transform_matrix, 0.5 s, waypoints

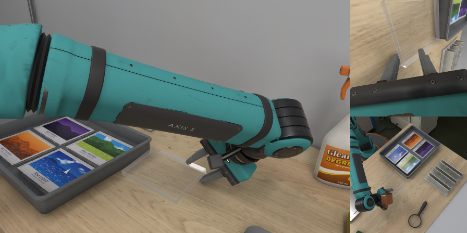R 713 -231 32, 0 71 -71, -9 70 70, 42. Camera 278 -505 400, 71 56 -42, 63 -78 2
matrix: -0.996 -0.094 0.005 0.713 -0.063 0.703 0.708 -0.231 -0.070 0.705 -0.706 0.032; gripper: 0.042

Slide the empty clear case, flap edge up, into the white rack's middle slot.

matrix: -0.993 -0.096 -0.069 0.705 -0.113 0.598 0.793 -0.211 -0.035 0.795 -0.605 0.052
